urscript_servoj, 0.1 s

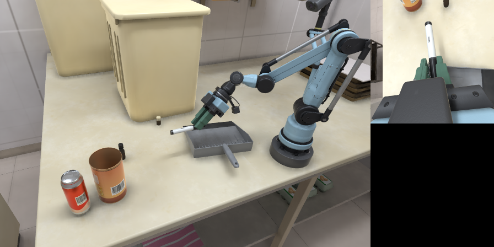R joints -7 -7 131 33 59 -46, 356 147 143, 45 53 -72, 71 -70 -7, 19. Camera 148 846 664, 28 -76 -58, -93 -37 4
servoj([-0.1281, -0.1187, 2.2778, 0.5787, 1.0257, -0.7967])
rq_move(203)

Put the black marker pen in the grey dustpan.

servoj([0.0857, -0.0623, 2.3249, 0.7097, 1.2390, -1.1089])
rq_move(215)
